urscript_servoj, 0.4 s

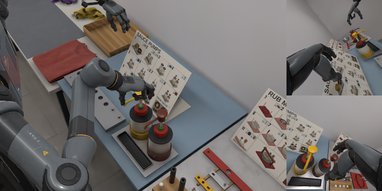R joints 42 71 -58 141 26 -80 84, 500 -140 1219, 12 1 -99, 99 -4 12, 84, tips 16 -4 124, 28 97 125, 6 97 125, -13 40 67. L joints 46 89 -54 93 151 -46 -74, 577 315 1209, 18 -33 -93, -46 81 -37, 57, tips 17 -10 124, 27 -83 125, 6 -83 125, -13 -40 67. Torso joints 897. Base. Camera 294 -784 1967, 23 64 -74, 94 -34 0
servoj([0.7272, 1.2314, -1.0104, 2.4529, 0.4575, -1.3948, 1.4658]) # right
rq_move(32) # right
set_thumb([0.016, -0.004, 0.124]) # right
set_index([0.028, 0.097, 0.125]) # right
set_middle([0.006, 0.097, 0.125]) # right
set_ring([-0.013, 0.040, 0.067]) # right
servoj([0.8049, 1.5519, -0.9482, 1.6202, 2.6326, -0.8096, -1.2927]) # left
rq_move(104) # left
set_thumb([0.017, -0.010, 0.124]) # left
set_index([0.027, -0.083, 0.125]) # left
set_middle([0.006, -0.083, 0.125]) # left
set_ring([-0.013, -0.040, 0.067]) # left
set_torso([0.897])
set_base([0.000, 0.000, 0.0000])

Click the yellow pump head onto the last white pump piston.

servoj([0.5653, 1.3123, -0.8830, 2.5103, 0.4271, -1.3020, 1.3734]) # right
rq_move(1) # right
set_thumb([0.016, -0.009, 0.123]) # right
set_index([0.028, 0.103, 0.125]) # right
set_middle([0.006, 0.103, 0.125]) # right
servoj([0.7937, 1.5723, -0.9440, 1.6416, 2.6454, -0.8044, -1.2987]) # left
rq_move(83) # left
set_thumb([0.017, -0.007, 0.124]) # left
set_index([0.028, -0.087, 0.125]) # left
set_middle([0.006, -0.087, 0.125]) # left
set_torso([0.898])
set_base([0.000, 0.000, 0.0003])
